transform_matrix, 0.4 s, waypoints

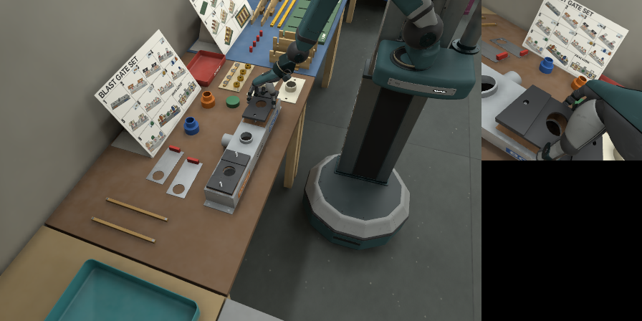R 250 -476 923, 28 2 -96, -4 -100 -4, 58, tips 15 -2 125, 14 97 126, 6 45 62. Base. Camera 1195 -180 1801, -58 -24 -78, -34 94 -4
matrix: 0.960 -0.042 0.277 0.250 -0.050 -0.998 0.024 -0.476 0.275 -0.037 -0.961 0.923; gripper: 0.058; thumb: 0.015 -0.002 0.125; index: 0.014 0.097 0.126; middle: 0.006 0.045 0.062
base: 0.000 0.000 0.000

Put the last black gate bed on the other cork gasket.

matrix: 0.960 -0.033 0.278 0.250 -0.033 -0.999 -0.004 -0.477 0.278 -0.005 -0.961 0.921; gripper: 0.044; thumb: 0.016 0.017 0.126; index: 0.015 0.077 0.128
